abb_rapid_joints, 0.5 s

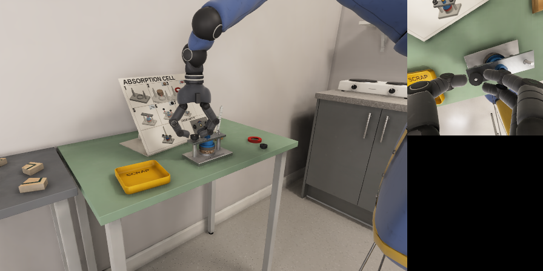R joints 129 5 -129 106 -47 29 -51, 700 81 88, 0 0 -100, -52 -86 0, 29, tips 0 -27 158, 15 25 160, -15 25 160. Torso joints 546. Base. Camera 169 646 359, 62 -71 -33, -75 -66 1
MoveAbsJ [129.3,5.5,-128.5,105.7,-47.5,28.8,-51.0], vmax, fine, tool0;
g_MoveTo 29.4;
Set_thumb [0.0,-26.7,158.2];
Set_index [15.2,25.2,160.1];
Set_middle [-15.2,25.3,160.1];
Set_torso [545.9];
Set_base [0.0,0.0,0.0];

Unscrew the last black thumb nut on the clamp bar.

MoveAbsJ [124.2,8.7,-121.5,104.8,-56.9,26.4,4.3], vmax, fine, tool0;
g_MoveTo 30.1;
Set_thumb [0.0,-26.1,158.3];
Set_index [15.2,25.3,160.0];
Set_middle [-15.2,25.4,160.0];
Set_base [0.1,0.0,0.0];
